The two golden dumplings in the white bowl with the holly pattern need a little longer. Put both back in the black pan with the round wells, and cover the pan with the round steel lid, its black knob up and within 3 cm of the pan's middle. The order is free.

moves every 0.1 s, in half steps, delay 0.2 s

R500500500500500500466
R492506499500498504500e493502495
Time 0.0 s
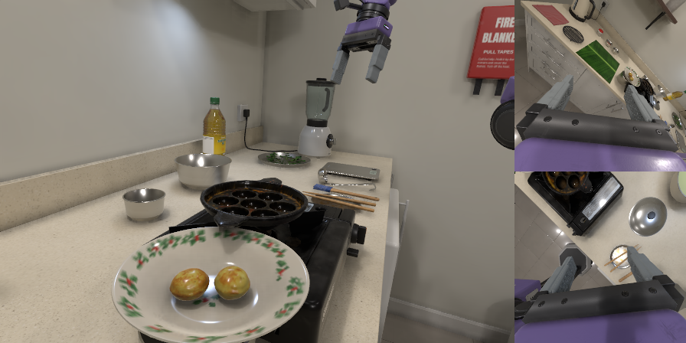C516 R556494434476595481448504585094e623439380 L604491209411541519500458591094e713523221

R480514496502492512500e482506486
R466524492503488519500e470512479
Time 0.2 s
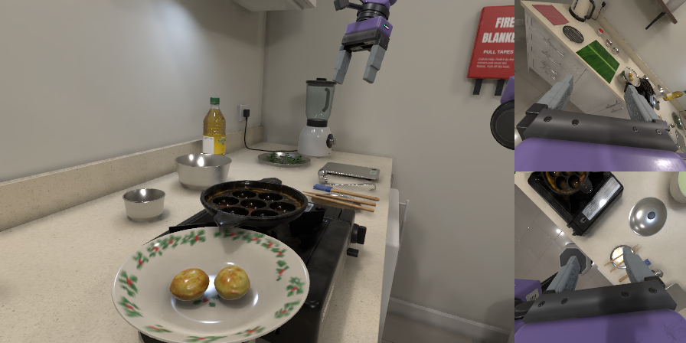C516 R556494434476595481448504585060e622439380 L604491209411541519500458591094e713523221

R455530489503484523500e465514474
R437542484504482532500e467514480
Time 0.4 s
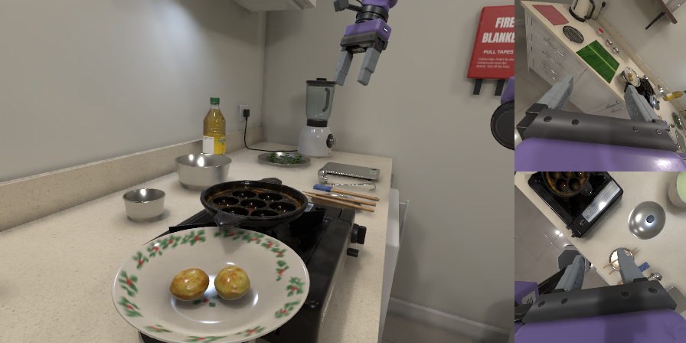C516 R553496434472594480444501583060e620440378 L605491209411541519500458591094e713523221

R419554476504478541500e472510488
R405566468506480548500e478508495
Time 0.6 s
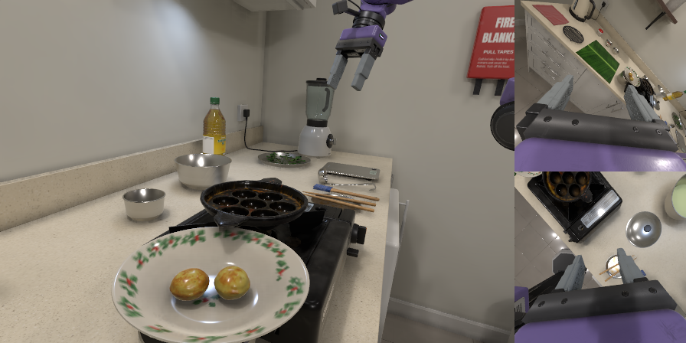C516 R548500432465591480440495580060e617441376 L604491209411541519500458591094e713523221

R400570460507484551500e478506500
R397570450505490550500e477506499
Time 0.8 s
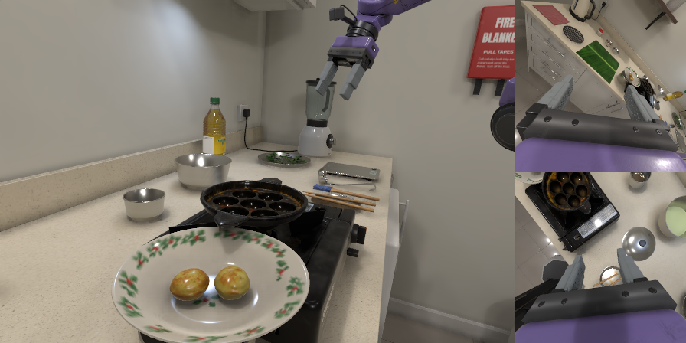C516 R540505430454586478436485575060e615442376 L604491209411541519500458591094e713523221

R401566441503498545500e474508495
R406560430498508540500
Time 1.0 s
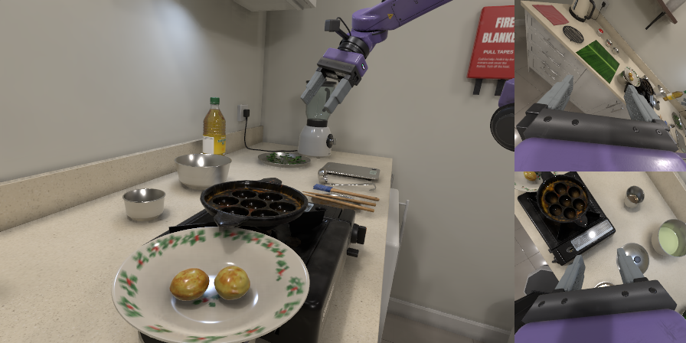C516 R531512426442578477436474572060e612442376 L604490209411541519500458591094e713523221

R414556420492518534500
R426548408487524525500
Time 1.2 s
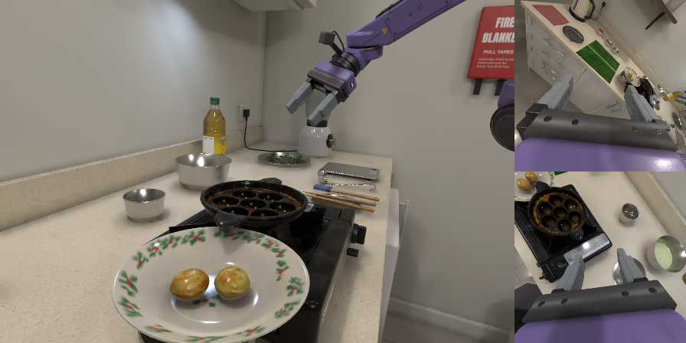C516 R522517420433571478441466573060e610443375 L604491209411541519500458591094e713523221

R437542397484530517500e501514466
R448532387478532510500e518504479
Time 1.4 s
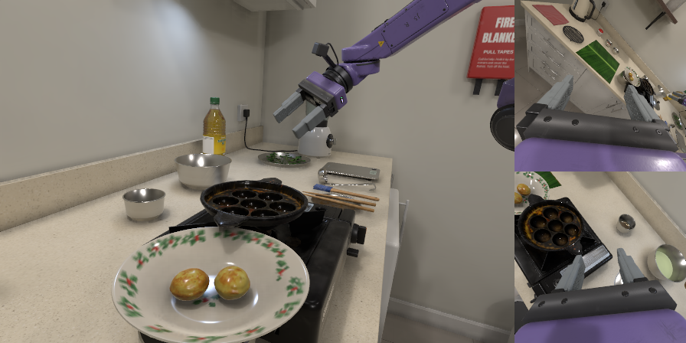C516 R515522412426564481449464578060e609444373 L604491209411541519500458591094e713523221

R460524379474534504500e527492498
R473516375471532496500e529486513
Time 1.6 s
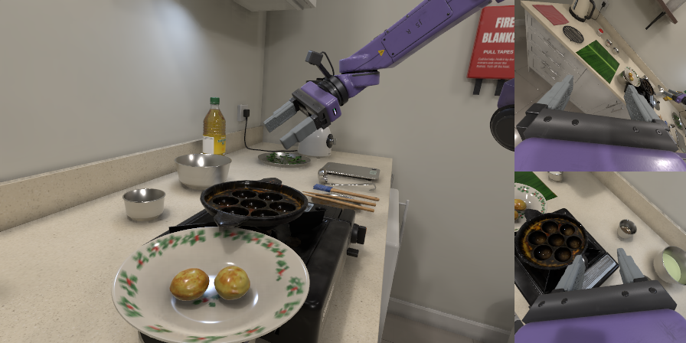C516 R510525403422560485458467584060e609445370 L604491209411541519500458591094e713523221

R481508370471528492500e526488511
R486504368471522487500e519488517
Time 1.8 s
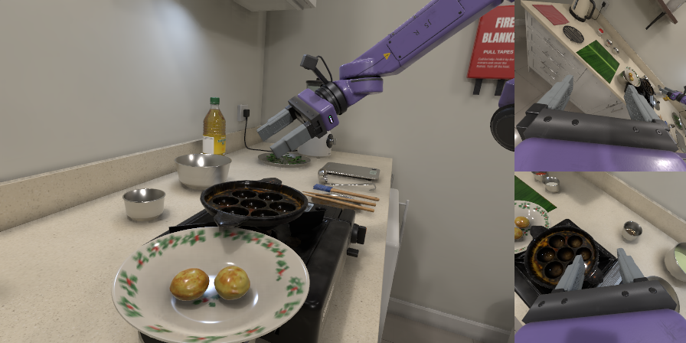C516 R507527392420559488467474591060e612444371 L604491209411541519500458591094e713523221

R492500366472516484500
R494498365476510481500
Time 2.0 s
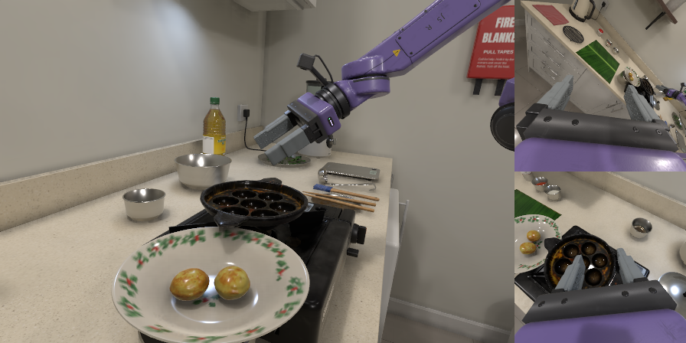C516 R506528380421561489474484595060e614443372 L604491209411541519500458591094e713523221

R496496366478506480500
R496496366483500478500
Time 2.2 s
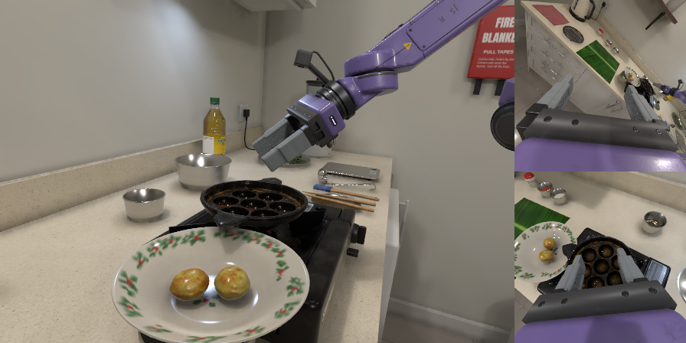C516 R505528368425564487477493597060e613442377 L604491209411541519500458591094e713523221

R495500369487496475500
R490512374495492470500
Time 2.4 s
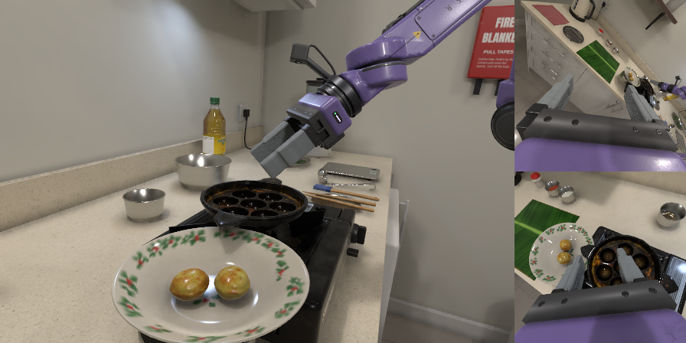C516 R505528356429568484478499598060e608441388 L605491209411541519500458591094e713523221

R485532381503488462500
R482550403510488461500
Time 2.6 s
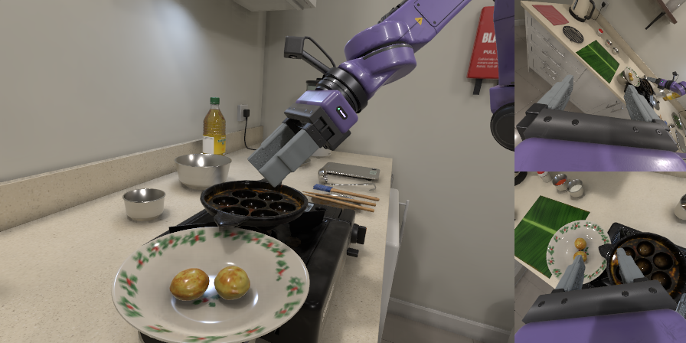C516 R504528345435573481476504597060e599444396 L605490209411541519500458591094e713523221

R482560434516490463500
R484556465516492472500
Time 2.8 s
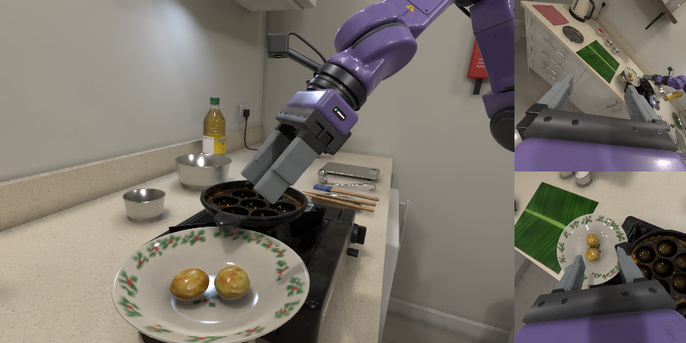C516 R502532335445582481473504596060e588451396 L605491209411541519500458591094e713523221

R492544483513494479500
R496526494507496488500
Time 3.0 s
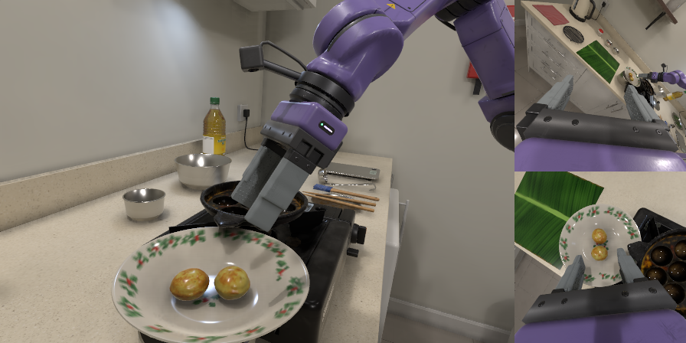C516 R501537331454588485471502596060e582457393 L604491209411541519500458591094e713523221

hold
R500502500501500498500
